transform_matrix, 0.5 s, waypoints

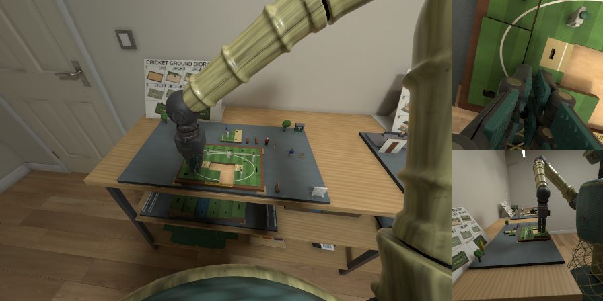R 559 42 71, 9 -2 -100, -25 -97 0, 6. Base. Head -7 42. Camera 133 -11 511, 74 -9 -67, -12 -99 0
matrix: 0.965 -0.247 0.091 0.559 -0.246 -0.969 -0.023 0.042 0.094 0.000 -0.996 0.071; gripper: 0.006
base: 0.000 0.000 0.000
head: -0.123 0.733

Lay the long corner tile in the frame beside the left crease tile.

matrix: 0.970 -0.244 0.008 0.562 -0.244 -0.970 -0.004 0.043 0.008 0.002 -1.000 0.063; gripper: 0.000
head: -0.121 0.733
